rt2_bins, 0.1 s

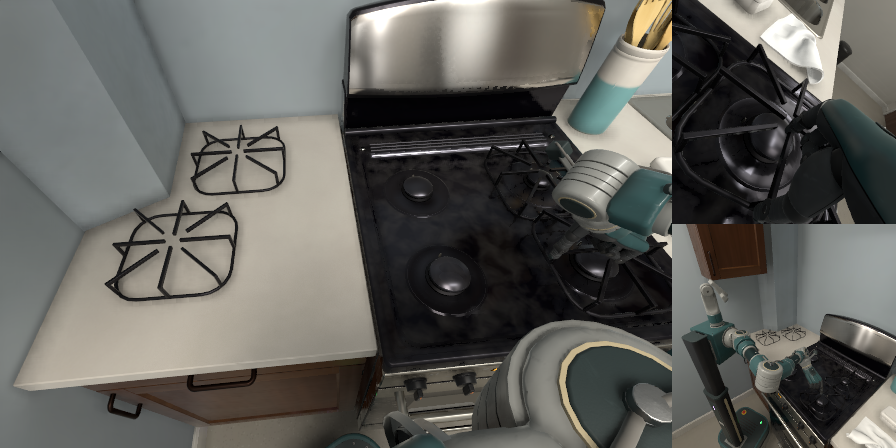R 164 -588 65, -2 -4 -100, -43 -90 4, 57, tips 15 -2 124, 15 96 126, 6 45 63, -11 43 56, -22 42 50. Base. Head -31 52. Camera 114 -45 556, 53 -31 -79, -51 -86 0

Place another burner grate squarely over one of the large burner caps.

0 129 128 124 128 128 128 144 128 128 128 128 128 128 128 128 128 128 128 128 128 128 128 128 128 128 128 128
